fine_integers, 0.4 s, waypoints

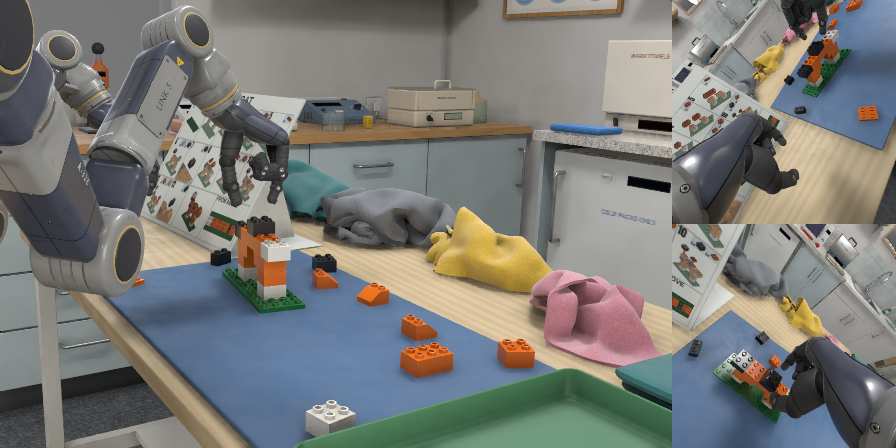R 474 119 148, -1 0 -100, 100 3 -1, 24, tips 15 20 124, 15 74 126, 6 43 74, -10 40 66, -21 40 60. L 378 391 122, 0 -1 -100, -86 51 -1, 25, tips 15 -19 124, 15 -75 125, 6 -44 74, -10 -40 66, -21 -39 59. Base. Camera 44 -829 338, 50 84 -22, 86 -51 2
47406,11887,14821,-21881,-22471,56,2359,1485,1997,12402,1540,7399,12577,604,4313,7365,-989,4033,6605,-2146,3950,5976,37773,39098,12233,-15618,27245,-102,2540,1504,-1876,12439,1537,-7474,12501,597,-4357,7397,-996,-4048,6602,-2136,-3902,5922,0,0,0

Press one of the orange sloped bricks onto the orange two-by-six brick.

50566,11324,14820,-16297,-26856,48,2391,1489,1937,12402,1484,7374,12525,599,4319,7382,-991,4028,6553,-2119,3953,5898,37763,39092,12210,-15617,27248,-100,2534,1562,-1873,12439,1532,-7462,12498,583,-4384,7384,-997,-4034,6574,-2116,-3905,5932,10,-2,0
